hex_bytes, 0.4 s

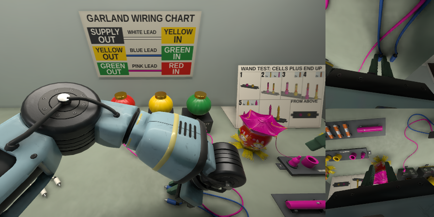R 379 250 208, -5 97 26, -98 -1 -18, 30. L 30 437 191, -48 86 16, -31 0 -95, 11. Base. Camera 1272, 0 58 82, 100 0 0

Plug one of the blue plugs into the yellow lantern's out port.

800800800800800800BA978F7E2763800800800FFF800800800
